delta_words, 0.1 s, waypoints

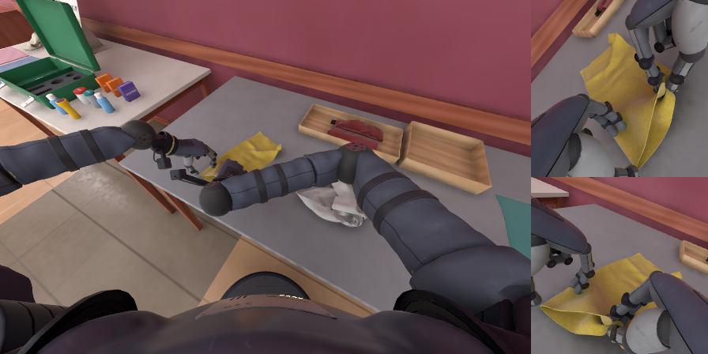R -132 480 337, -28 91 30, 35 -19 92, 0, tips 14 39 125, 24 50 126, 6 53 125, -10 43 56, -22 42 51. L -218 492 392, 2 100 1, -82 2 -58, 45, tips 15 -17 124, 23 -77 126, 6 -77 125, -10 -40 66, -21 -39 60. Base. Head 0 54. Camera 524, 0 81 58, 100 0 0

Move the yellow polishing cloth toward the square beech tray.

R right 0 tipaway 0t501512496i499495498m500497498r500500500l501499500 L right 1 down 7 tipaway 0 close 1t500500500i500500500m500500500r500500500l500500500 B500500501
